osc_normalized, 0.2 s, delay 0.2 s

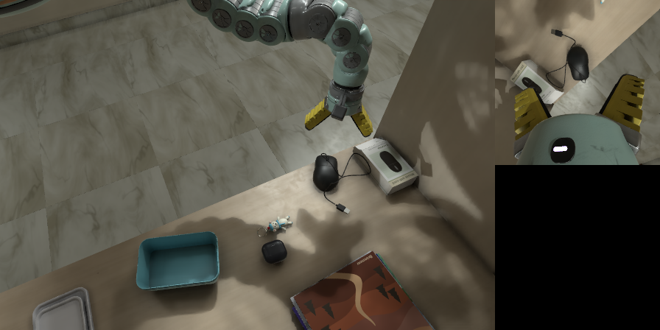R 507 -314 178, -11 -17 -98, -81 59 -1, 87. Camera 145 -676 747, 20 53 -83, 91 -41 -4

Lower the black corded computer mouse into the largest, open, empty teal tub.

[0.002, 0.000, -0.101, 0.000, 0.000, 0.000, -1.00]
